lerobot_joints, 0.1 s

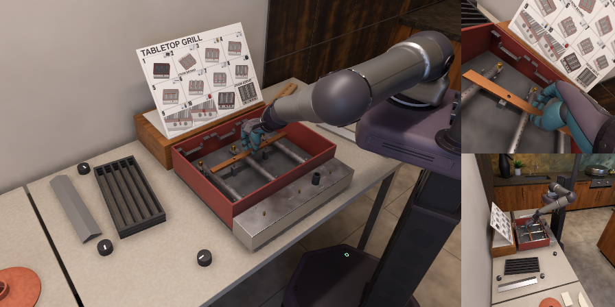R joints -73 86 -51 119 147 24 -59, 460 80 101, 1 -2 -100, 91 -41 2, 14, tips 15 31 125, 23 59 126, 6 60 126, -10 43 56, -22 42 51. Torso joints 869. Base. Camera 57 907 833, 39 -67 -64, -86 -51 1
{"j1.pos": -72.6, "j2.pos": 85.5, "j3.pos": -51.1, "j4.pos": 118.9, "j5.pos": 147.2, "j6.pos": 23.9, "j7.pos": -58.9, "grip.pos": 14, "thumb_x.pos": 14.9, "thumb_y.pos": 30.9, "thumb_z.pos": 124.9, "index_x.pos": 23.5, "index_y.pos": 58.8, "index_z.pos": 125.7, "middle_x.pos": 6.1, "middle_y.pos": 60.2, "middle_z.pos": 125.7, "ring_x.pos": -9.7, "ring_y.pos": 43.2, "ring_z.pos": 55.7, "little_x.pos": -21.7, "little_y.pos": 41.6, "little_z.pos": 50.7, "t1.pos": 868.9, "forward.pos": 0.0, "left.pos": 0.0, "turn_left.pos": 0.0}

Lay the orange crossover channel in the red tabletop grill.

{"j1.pos": -72.5, "j2.pos": 86.6, "j3.pos": -50.8, "j4.pos": 118.5, "j5.pos": 148.4, "j6.pos": 24.4, "j7.pos": -59.1, "grip.pos": 0, "thumb_x.pos": 16.5, "thumb_y.pos": 41.8, "thumb_z.pos": 121.9, "index_x.pos": 22.1, "index_y.pos": 51.2, "index_z.pos": 123.1, "middle_x.pos": 5.7, "middle_y.pos": 55.9, "middle_z.pos": 123.7, "ring_x.pos": -9.8, "ring_y.pos": 43.5, "ring_z.pos": 55.6, "little_x.pos": -21.4, "little_y.pos": 41.6, "little_z.pos": 50.6, "t1.pos": 869.0, "forward.pos": 0.0, "left.pos": 0.2, "turn_left.pos": 0.0}
